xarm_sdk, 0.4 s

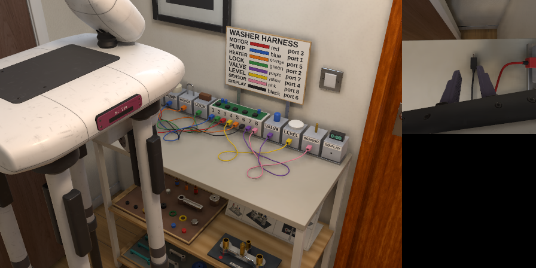R 729 428 58, -10 46 -88, 98 22 0, 30. Base. Camera -544 -789 965, 70 49 -52, 57 -82 -1
arm.set_servo_cartesian([728.9, 428.3, 57.5, -179.9, -28.0, 102.6])
arm.set_gripper_position(230)
base.move(0.0, 0.0, 0.0)

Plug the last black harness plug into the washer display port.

arm.set_servo_cartesian([735.6, 444.2, 25.0, -179.8, -28.0, 90.4])
base.move(0.1, 0.0, 0.0)
